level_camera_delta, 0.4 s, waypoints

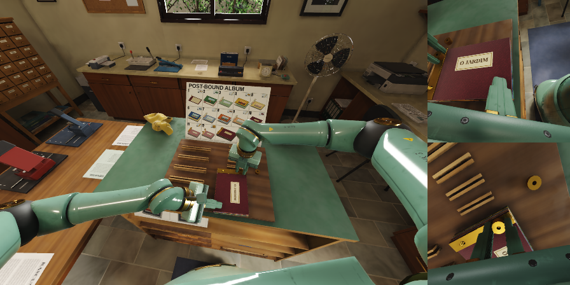R 115 514 337, -1 100 0, 92 1 -40, 19. L 14 515 195, 76 64 13, -22 43 -87, 0. Base. Head -7 46. Camera 571, 0 72 70, 100 0 0

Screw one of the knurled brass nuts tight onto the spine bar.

R500500500499597500481 L500504499499500501500 B500500500 E500500
